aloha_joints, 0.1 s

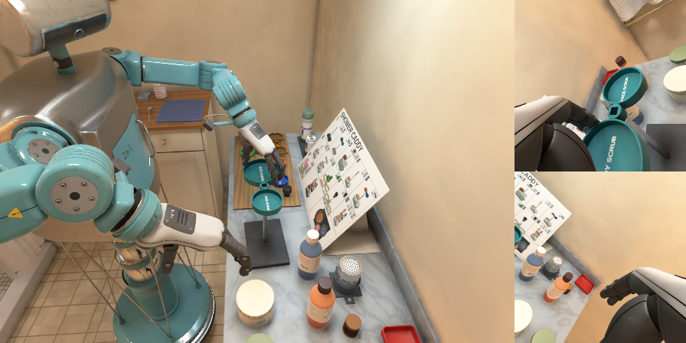R joints 42 113 -24 123 99 -59 25, 370 -431 383, 0 0 -100, 100 0 0, 96, tips 15 -12 123, 21 106 124, 4 106 125. L joints 81 12 -74 97 55 -77 41, 476 -63 255, 0 2 -100, -76 65 1, 95, tips 14 9 123, 21 -101 126, 5 -100 125. Torso joints 397. Base. Camera 448 -691 787, 2 76 -65, 100 -5 -3
[1.417, 0.213, -1.298, 1.693, 0.955, -1.340, 0.711, 0.99, 0.014, 0.009, 0.123, 0.021, -0.101, 0.126, 0.005, -0.100, 0.125, 0.736, 1.974, -0.419, 2.144, 1.732, -1.036, 0.437, 1.00, 0.015, -0.012, 0.123, 0.021, 0.106, 0.124, 0.004, 0.106, 0.125, 0.397, 0.000, 0.000, 0.000]

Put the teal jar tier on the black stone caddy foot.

[1.405, 0.215, -1.304, 1.694, 0.943, -1.331, 0.713, 0.84, 0.015, -0.033, 0.125, 0.020, -0.077, 0.129, 0.006, -0.084, 0.125, 0.737, 1.974, -0.420, 2.144, 1.732, -1.035, 0.437, 1.00, 0.015, -0.012, 0.123, 0.021, 0.106, 0.124, 0.004, 0.106, 0.125, 0.397, 0.000, 0.000, 0.000]
